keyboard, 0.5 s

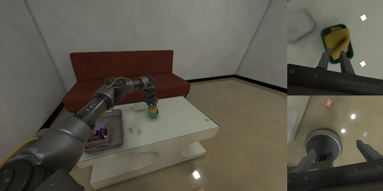R 331 235 14, 0 100 0, 88 0 -48, 110. L 70 502 672, 15 94 31, 88 2 -47, 27. Camera 1040, 0 50 87, 100 0 0

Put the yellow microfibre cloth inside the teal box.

L> a104 r26 w9 k10 j5
